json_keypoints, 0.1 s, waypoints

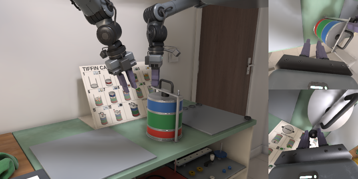R 384 6 209, 0 -1 -100, -66 75 0, 29. L 322 189 223, -5 -37 -93, -13 -92 38, 24. Base. Camera -370 693 414, 78 -59 -23, -60 -80 1
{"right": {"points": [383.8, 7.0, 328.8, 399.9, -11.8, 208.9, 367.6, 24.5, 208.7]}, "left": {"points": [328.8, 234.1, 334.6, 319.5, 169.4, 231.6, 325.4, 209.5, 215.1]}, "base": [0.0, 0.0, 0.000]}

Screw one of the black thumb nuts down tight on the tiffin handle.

{"right": {"points": [384.8, 8.5, 329.0, 391.0, 0.2, 209.1, 379.8, 16.8, 209.0]}, "left": {"points": [328.6, 234.0, 334.3, 319.3, 169.8, 231.0, 325.2, 210.0, 214.8]}, "base": [0.1, 0.0, 0.000]}
